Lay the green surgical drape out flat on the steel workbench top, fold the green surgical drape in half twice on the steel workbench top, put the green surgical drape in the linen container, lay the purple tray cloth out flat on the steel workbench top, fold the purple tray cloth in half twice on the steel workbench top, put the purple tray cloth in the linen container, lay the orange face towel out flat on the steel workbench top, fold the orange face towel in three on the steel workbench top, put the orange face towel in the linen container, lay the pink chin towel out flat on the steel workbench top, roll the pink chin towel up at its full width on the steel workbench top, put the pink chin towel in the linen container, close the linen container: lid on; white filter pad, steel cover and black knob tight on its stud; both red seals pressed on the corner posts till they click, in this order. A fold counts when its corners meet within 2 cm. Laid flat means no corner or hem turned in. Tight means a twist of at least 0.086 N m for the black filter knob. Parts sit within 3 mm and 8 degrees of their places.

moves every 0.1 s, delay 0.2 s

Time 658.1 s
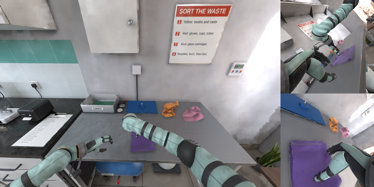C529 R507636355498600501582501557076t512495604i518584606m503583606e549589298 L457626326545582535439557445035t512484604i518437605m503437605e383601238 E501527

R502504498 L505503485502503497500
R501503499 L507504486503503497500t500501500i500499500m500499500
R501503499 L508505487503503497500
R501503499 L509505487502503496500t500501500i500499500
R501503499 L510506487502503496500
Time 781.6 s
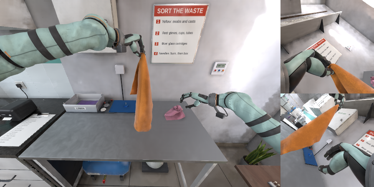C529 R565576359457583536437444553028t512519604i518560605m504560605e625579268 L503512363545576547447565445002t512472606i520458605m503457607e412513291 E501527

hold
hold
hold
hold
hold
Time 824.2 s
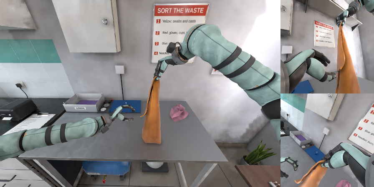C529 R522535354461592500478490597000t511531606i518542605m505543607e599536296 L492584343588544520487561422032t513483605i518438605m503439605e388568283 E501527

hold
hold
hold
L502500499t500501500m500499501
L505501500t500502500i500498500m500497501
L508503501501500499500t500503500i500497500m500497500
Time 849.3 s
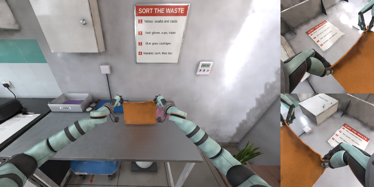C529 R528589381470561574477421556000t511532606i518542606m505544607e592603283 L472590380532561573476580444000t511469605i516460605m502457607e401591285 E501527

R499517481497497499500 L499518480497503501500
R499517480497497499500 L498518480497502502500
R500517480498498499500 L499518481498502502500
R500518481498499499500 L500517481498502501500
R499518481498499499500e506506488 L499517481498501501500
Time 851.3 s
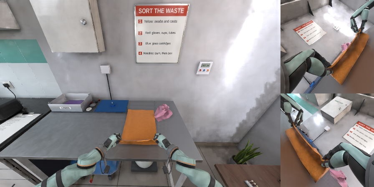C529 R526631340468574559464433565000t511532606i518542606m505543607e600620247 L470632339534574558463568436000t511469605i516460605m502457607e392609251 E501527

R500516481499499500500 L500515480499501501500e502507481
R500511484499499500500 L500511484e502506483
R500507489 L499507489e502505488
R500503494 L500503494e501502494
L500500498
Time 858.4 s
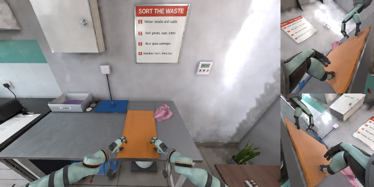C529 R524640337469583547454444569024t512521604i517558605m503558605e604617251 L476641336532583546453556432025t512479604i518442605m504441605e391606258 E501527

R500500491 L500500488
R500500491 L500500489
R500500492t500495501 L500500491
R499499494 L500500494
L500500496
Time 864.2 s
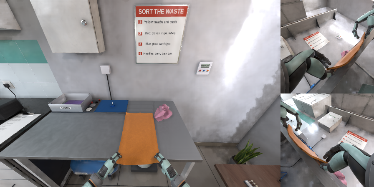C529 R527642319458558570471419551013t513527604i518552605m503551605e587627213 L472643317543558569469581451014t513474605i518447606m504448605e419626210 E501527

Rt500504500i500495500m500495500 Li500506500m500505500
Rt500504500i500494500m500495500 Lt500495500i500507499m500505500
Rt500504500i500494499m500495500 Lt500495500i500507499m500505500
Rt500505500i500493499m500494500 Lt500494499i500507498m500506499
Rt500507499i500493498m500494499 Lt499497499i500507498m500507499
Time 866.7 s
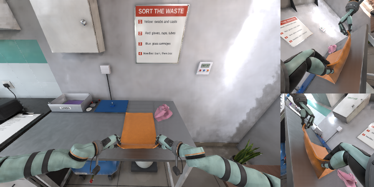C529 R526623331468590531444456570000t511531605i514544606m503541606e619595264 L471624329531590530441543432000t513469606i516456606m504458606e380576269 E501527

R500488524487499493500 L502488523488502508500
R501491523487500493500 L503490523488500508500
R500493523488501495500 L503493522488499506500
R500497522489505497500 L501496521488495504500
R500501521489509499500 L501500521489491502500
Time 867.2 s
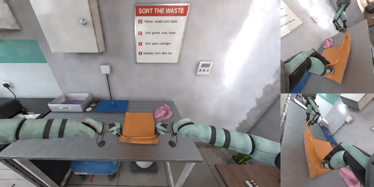C529 R527619343481598508438482576000t511530606i514544606m503541606e615573283 L472619341519598507435518426000t513469606i516456606m504458606e389551286 E501527

R500504520489511501500 L501504519489489500500
R501506519490512501500 L501506518490489499500
R501507517490512501500 L501507516490489499500
R500507516491512501500 L501507514490488499500e519499512
R501508514492513502500 L501507512492487498500e515503510
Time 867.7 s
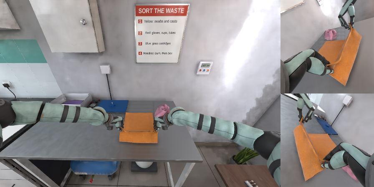C529 R527621354481598490453500588000t511530606i514543606m503541606e606569292 L471621352519598489450500414000t513469606i516456606m504458606e401541296 E501527

R501508512494513504500 L501507511494487497500e511508508
R501509511495514504500 L501509510494486497500
R501507511495514504500 L501507509495486497500
R500510509494514504500 L501510508495486496500
R500509509494514504500 L501510508494486496500
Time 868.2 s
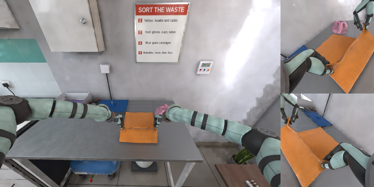C529 R528626361470594481478512597000t510530606i514543605m503542606e600571295 L471625359529594481475488404000t512469606i516456606m504458606e409542300 E501527

R501509509495514504500 L501509507494486496500
R501508508495514504500 L501508506495486496500
R501507507496514504500 L500508506496486496500
R500507506497515504500 L500507505497486496500
R500507505498515505500 L500506505498486495500e509502504
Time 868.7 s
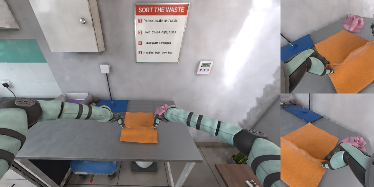C529 R528631366459589480500522598000t510530606i514543605m503542606e596573296 L472630363540589480498479402000t512469606i516456606m504458606e412546302 E501527

R501506504499515505500 L500506505498485495500
R501506504499515505500 L500506504498485496500
R500506504499515505500e494504501 L500506503499485496500
R501507504499514504500 L499506504499485495500
R501507504498514504500 L499506504498485495500
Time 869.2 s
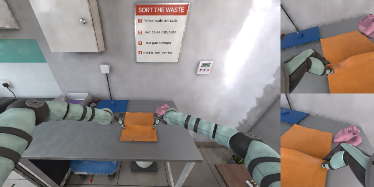C529 R528636369445583492528527592000t510530606i514543605m503542606e594577296 L472635367553584490525473407000t511469606i516456606m504458606e416548304 E501527

R500507504498515504500 L499507504498485496500
R500506504498515503500 L500507504499486498500
R500505502499512502500 L501505502499489499500
R500503501500508501500 L500503501499492499500
hold
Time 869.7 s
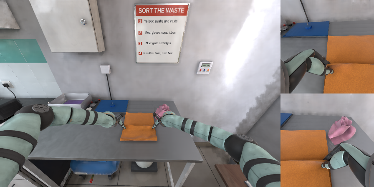C529 R528640372440580503548533581000t509530606i514543605m503542606e592580297 L472639370559580501545468417000t511469606i516456606m504457606e417553305 E501527

R500499499
hold
hold
L501499499500499500500
Lt504476491
R500499499t505518493i502490496m501495497 L500499499500500500500t503482493i500511495m500505497
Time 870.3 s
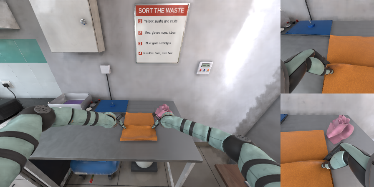C529 R528641373440580506551533579000t509530606i514543605m503542606e590581297 L472640370560580504549467419000t511469606i516456606m504457606e417554305 E501527

R500499500t504510497i503497499m501499499 Lt502490497i501504498m500501499
R501499501t503499499i502508501m501508500 L500499500t502502499i501492501m500493500
R501498501t503504499i502503500m500503499 L499498501t502497499i501499500m500498500
R503496502t502498499i501508499m500508499 L497497502t502503499i500494499m500493499
R506495502t502500499i501503499m500502499 L494496502t501500499i500499499m500498499
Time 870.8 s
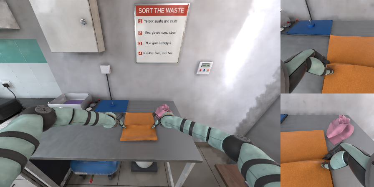C529 R529641373440580506551533579003t511530605i517546606m504546606e590581297 L472640371560580504549467420003t512469605i518453606m503454606e418555305 E501527

R509495502t501493499i500508499m500507500 L491494502t500507499i500493499m500493499
R511493502t500497500i500503500m500502500 L489493502t500502500i500498500m500498500
R513491502t499492500i500507500m500507500 L487491502t500507500i500493500m500494500
R513489501500499499500t499493500i500506500m500506500 L487489501501501500500t500507500i500493500m500493500
R510489500501495496500t500494500 L491489500502505503500
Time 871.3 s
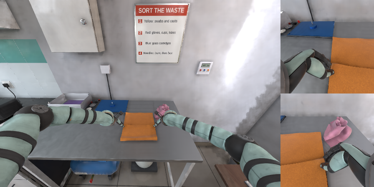C529 R534639375440579506551533579015t513526604i518553605m503553605e593580296 L467638373560580504549467420013t513473604i518448605m503448605e415553304 E501527

R506489499503491494500 L495489499503509507500
R504489499504489492500 L497489498504511508500e503489501
R503489498504488491500 L498489498504512508500
R502490497504488491500 L498489497504512509500
R501489497504488492500 L498489497504512509500
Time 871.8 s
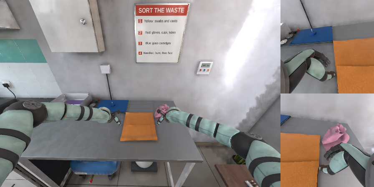C529 R538633375449586501541523588026t513520604i518559605m503558605e596575296 L463632373551586500538477411026t513479604i518441605m503441605e414547303 E501527

R501490496504488492500 L499490496504512508500
R500491495504489492500 L500491495504512508500
R499492496503491494500 L500493495503509506500
R500494497502494496500 L500495496502506504500
R500497497501497498500 L500496497
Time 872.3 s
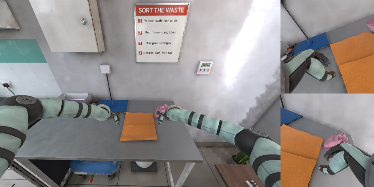C529 R538629374462592499525512596026t513520604i518559605m503558605e597572296 L462628372538593497522488403026t513480604i518441605m503441605e413543303 E501527

R500498498
hold
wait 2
L501499498
hold
R500498498 L500499497
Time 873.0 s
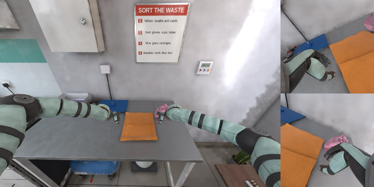C529 R538628374464593498522510597026t513520604i518559605m503558605e598572296 L462628371536593497519489402026t513480604i518441605m503441605e413542302 E501527

hold
hold
hold
R500498498502498499500 L501498498502502501500
R499498496504496497500 L501498497504505503500
R498498494506493495500e502497499 L501498495506507505500
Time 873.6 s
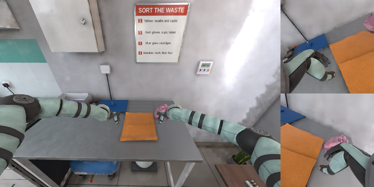C529 R538628374464593498522510597026t513520604i518559605m503558605e598571296 L462628371536593497519489402026t513480604i518441605m503441605e413542302 E501527

R498497493508490493500 L502498493509509506500
R497497493509489493500 L503498493510511506500
R497498493509489493500 L503498493509511506500
R496498494509489493500 L504498494509511507500
R495498494509490493500 L505498495510511507500
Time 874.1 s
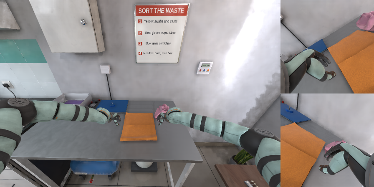C529 R537628372474596507505495600026t513520604i518559605m503558605e601571295 L463628369525597506502505400026t513480604i518441605m503441605e408545300 E501527

R495499494509490493500 L505499495509511506500
R495499494509489493500 L505498495509511506500
R495498495509489493500 L506498495510511507500
R494499495509489493500 L506499495510510506500
R494500496509489495500 L506499496510510504500e497509499
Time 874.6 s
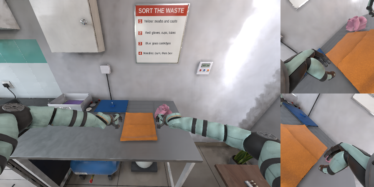C529 R535628370484597518485480597026t513520604i518559605m503558605e602573293 L465627368516597517482520404026t513480604i518441605m503441605e405549299 E501527

R493501496510490498500 L508501496510511502500e496513498
R490504496511490502500 L511505496510510499500
R486507496511490505500 L514507497511510495500
R485511497511490506500 L515511496511510494500
R486513497511490505500 L514513496511510494500
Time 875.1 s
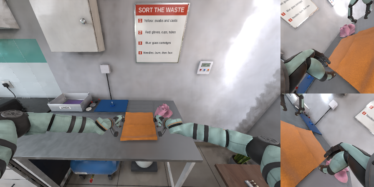C529 R530628369484592535464461585026t513520604i518559605m503558605e603580290 L470629366516593534461538416026t513480604i518441605m503441605e402560296 E501527

R490513497510491505500 L511514498510509494500
R494512497509493505500 L507513498508508494500
R498511498506496503500 L502512498505505496500
R501510499 L500510498
R500507499 L500506498
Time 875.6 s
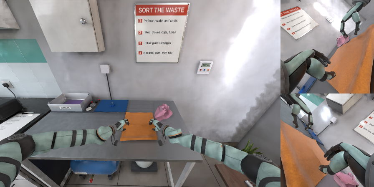C529 R524635368469583547455444570026t513520604i518559605m503558605e601595283 L476636366532583545453555431026t513480604i518441605m503441605e400580290 E501527

R500504499500500500500 L501504499
R500501499
L500499499
Rt500499501i500500501
hold
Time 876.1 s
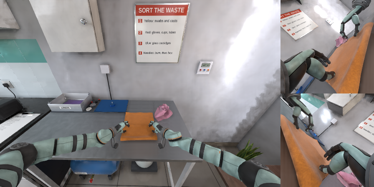C529 R524639368469582547455443569025t513521604i518559606m503558605e600597282 L476639366533583546453556432025t513479604i518441605m503441605e400583289 E501527

Lt500502501
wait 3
Rt500498500 L500500499
R500500499
Lt500503500
hold
hold
Rt500497500
R500499499 L501499498
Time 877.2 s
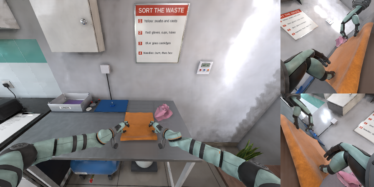C529 R524639368469582547455443569025t513521604i518559606m503558605e600597282 L476639366533583546453556432025t513479604i518441605m503441605e400583289 E501527

R500499497 L500499496t500504501
R500499493 L500499494t500504501
R500499490t500496501 L500499491
R500499488 L500499488
R500499487 L500499488
R500500487 L500500488
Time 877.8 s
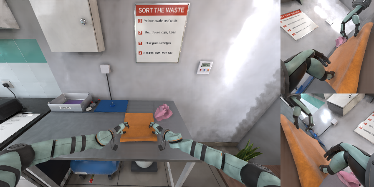C529 R524639365469582547455443569025t513521604i518559606m503558605e601598281 L476639363533583546453556432025t512479605i518441605m503441605e399583288 E501527

R500500488 L500500489t500504500
R500499488 L501499489
R500500488 L500499488t500505500
R500500488 L500500488
R500499488 L500500488t501505501
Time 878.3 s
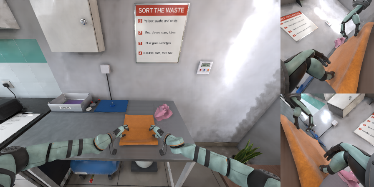C529 R523639358469582547455443569025t512521604i518559606m503558605e604600276 L476639357532583546453556432026t512480604i518441605m503441605e396583285 E501527

R500500488t500495500 L500499489
R500500488 L500499489
R500500488 L500500488
R499499487t500495501 L500500488
R499499487 L500499488
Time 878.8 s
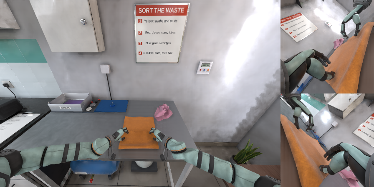C529 R524639353469582547455443569025t512521604i518559606m503558605e606601273 L476639352533583546453556432026t513480604i518441605m503441605e394583284 E501527

R500500488 L500499489
R500500488 L500500488
R500500488 L500500488
R500500488t501495501 L500499489
R500499488 L500499489
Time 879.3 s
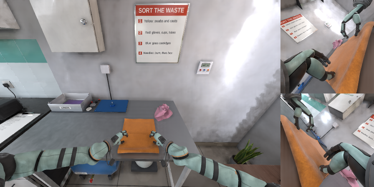C529 R523639346469582547455443569026t512520604i518559606m503558605e608603269 L476639346533583546453556432026t513480604i518441605m503441605e392584281 E501527

R500500487 L500500488
R500500487 L500500488
R500500488 L500499488
R500500488 L500499489
R500500488 L500500489
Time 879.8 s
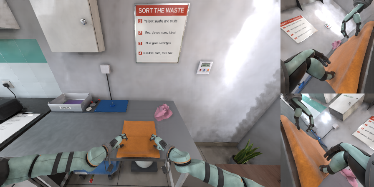C529 R523639340469582547455443569026t512520605i518559606m503558605e610605265 L476639340533583546453556432026t513480605i518441605m503441605e390585278 E501527

R500500488 L500500488
R500500489 L500499490
R500500491 L501500493
Rt501495500 L501500495
R500500498
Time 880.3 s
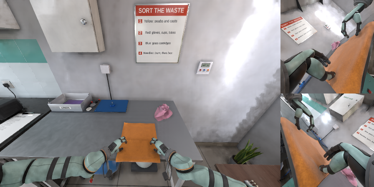C529 R523639334469582547455443569026t512520605i518559606m503558605e611606261 L476639334532583546453556432026t513480605i518441605m503441605e388586275 E501527

hold
R500499499t501494501
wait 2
Rt501495501
R500498499t501494501m500501501 L500498499
R501495499501501501500 L500495499501499500500
R501490499502502501500t501494500i500501499m500502500 L500490499502498499500t500506500i500499500m500499500
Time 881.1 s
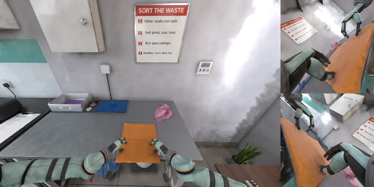C529 R523639334469582547455443569026t513520605i518559606m503558605e611606260 L476639334533583546453556432026t513480605i518441605m503441605e388585275 E501527

R500485497502503501500t500495500i500501500 L500485497502497498500
R500484494503503502500i500504500m500503500 L499484494503497498500i500496500m500497500
R501487490505502503500t499501500 L498487489505497497500t500500499
R502490483506501503500t499500500i500505500m500505500 L498490482506498496500t500501500i500495500m500495500e494505486
R503492474507500504500 L497492472507500496500
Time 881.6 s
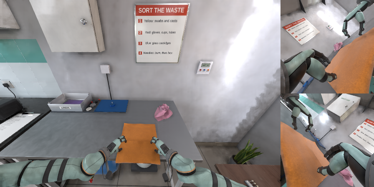C529 R523633333469580551459440569034t514513605i518560605m503561605e611607258 L475634333532580550456559432033t513486605i518440605m503440605e386585273 E501527

R504494468507500504500t500498500i500503500m500504500e502510462 L497495465507500496500t500503500i500495500m500495500
R503498467507500504500t500496500i500504500m500504500e500511460 L496498465507500496500t500504500i500496500m500495500
R503505471507500504500t500497500e495513457 L496505471506500496500i500496500
R503518478506500504500t500493500i500507500m500506500e486516453 L496518478505500496500t500506500i500494500m500494500
R502525485506500504500t500497500i500503500m500502500e476519452 L496526485505500497500t500503500i500497500m500497500
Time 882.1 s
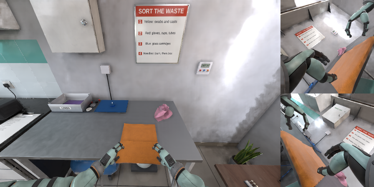C529 R525630318463570561465429561043t513512605i518567606m503567605e612614236 L473631317538570560463571440043t513489604i518433605m503432605e382591260 E501527

R501524493506501503500t500493500i500507500m500507500e468520458 L498525493505500497500t500508500i500493500m500493500
R501522500505501503500t500498500i500502500m500502500e468517470 L500522499505500496500t500501500i500500501m501500500
R500518503504500502500t500493500i500507500m500507500e483509491 L501516503505500497500t500505500i500495500m500495500
R499512505504500501500m500505500e500501511 L502510506504500498500t500505500i500495500m500495500
R499505509503500501500m500505500e503500517 L503505510502500499500
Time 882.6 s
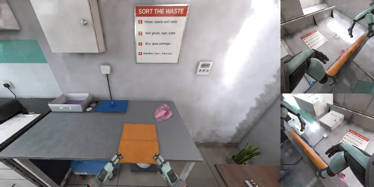C529 R526643314459561568470421553055t513505605i518574606m503573605e600623219 L473644313542561567468579448056t513495605i518427606m504427605e386600255 E501527

R498501514e499502515 L503501514501500499500i500497500
R498499515e495504512 L503500515
R498498513t500498500m500499500e495503510 L503499514t500499500i500501500m500501500
R499498508t500502500i500496500m500496500e496502506 L501498509t500499500i500501500
R500497503t500504500m500495500e499501502 L500496503t500494500i500504500m500503500
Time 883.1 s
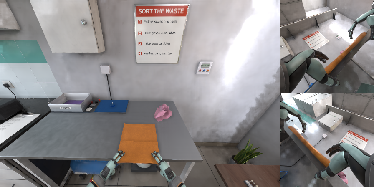C529 R525645319459558570471419551065t513500605i518578606m503578606e599624225 L474646319543558569469581451066t512500605i518421605m503422605e388602257 E501527

R502495498t500509500i500490500m500494500e500500497 L499494498t500497500i500503500m500503500
R503492495t500509500i500496500m500494500e500500492 L499492495t500493500i500508500m500506500
R502489495t500508500i500492500m500495500e498501490 L498490495t500489500i500512500m500511500
R502488497t500508500i500496500m500495500e494502489 L498488497t500498500i500501500m500501500
R501489498t500507500i500496500m500495500e493502490 L499489498i500501500m500501500
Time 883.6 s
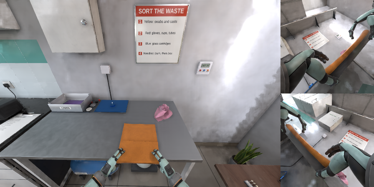C529 R525643321459559570471419551050t513508605i518570606m503571606e598624224 L474644320543558569469581450055t513494605i518428605m503427605e387601258 E501527

R501490498t500502500i500495500m500495500e493502492 L500491499t500498500i500503500m500503500
R501493499t500503500m500495500e496502495 L500494500i500505500
Rt500504499i499496499m500498499e498501499 Li500505500m500505500
Rt500500499i500499500m500499500e499500500 L500498499t500496500i500504500m500505500
Rt500500499m500499500e500500500 Lt500496500
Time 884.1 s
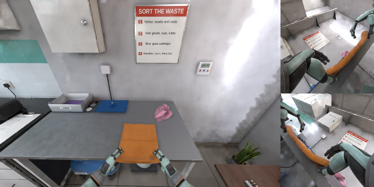C529 R526639320459559570471419551036t513515605i518563606m503564606e595625220 L473640320543558569469581450043t513489605i518434606m503433605e386599258 E501527

Rt500499500e500500500 Lt500499500m500501500
Re500500500 Lt500492499i500506499m500502500
Re500500500 Lt501486497i500510498m500505499
Lt501482496i499512497m500507498
Lt500503500i500496500m500499500
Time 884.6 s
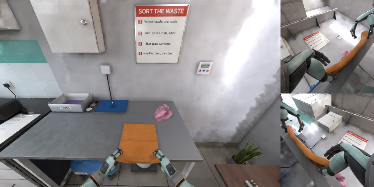C529 R526639320459558570471419551035t513516604i518563606m503563605e595625220 L473640320543558569469581450035t513485605i518438605m503437605e386599258 E501527

Lt499509502
hold
Li500496501
hold
hold
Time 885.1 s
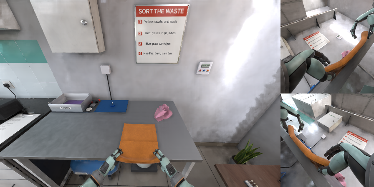C529 R526639320459558570471419551034t513516605i518563606m503563605e595625220 L473640320543558569469581450031t513482604i518439605m503438605e386599258 E501527

hold
R501499499t500501500i500498500m500499500 L500499499t500497500i500501500
R501500498t500506499i500495499m500498499 L500500498t501493499i500504500m500501500
R501502497t500502500i500496500m500498500 L500502496t500497500i500502500m500502500
R502503497t500507500i500492500m500493500 L499503496t500493500i500507500m500507500
R503504497t500510500i500489500m500489500 L498503496t500491500i500511500m500511500
R502503497t500504500i500494500m500495500 L498503496t500496500i500505500m500505500
